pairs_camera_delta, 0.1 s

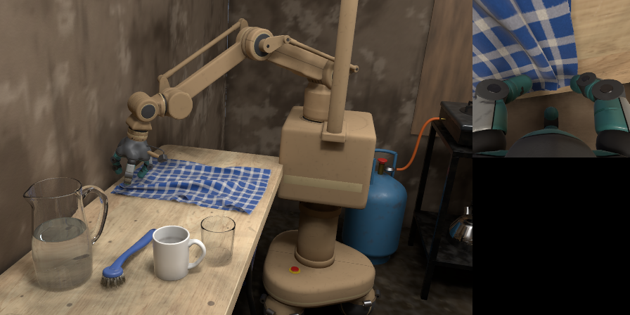R -326 48 1365, -26 89 36, -77 3 -63, 56, tips 0 -38 120, 33 19 120, -33 19 120. Camera 592, 4 -94 -35

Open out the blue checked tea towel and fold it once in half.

position x=+1 y=+1 z=+0 rotation rx=+1.6 ry=-3.4 rz=-2.1 grip=+1 thumb thumb_x=+0 thumb_y=+1 thumb_z=+0 index index_x=+0 index_y=+0 index_z=+0 middle middle_x=+0 middle_y=+0 middle_z=+0
